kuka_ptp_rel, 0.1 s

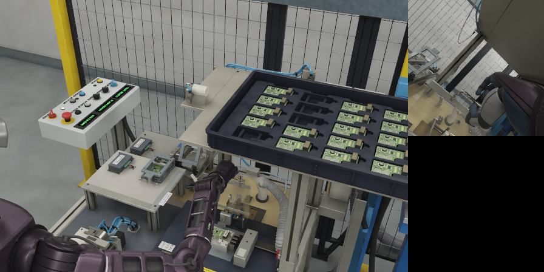R joints 48 38 -35 73 25 -33 27, 709 -286 259, 57 0 -82, 82 0 57, 12, tips 14 22 90, 14 56 92, 5 37 62, -9 34 55, -18 32 50. Torso joints 558. Camera -359 -694 1212, 75 34 -57, 41 -91 0

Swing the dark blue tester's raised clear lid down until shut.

GRIP(11.9)
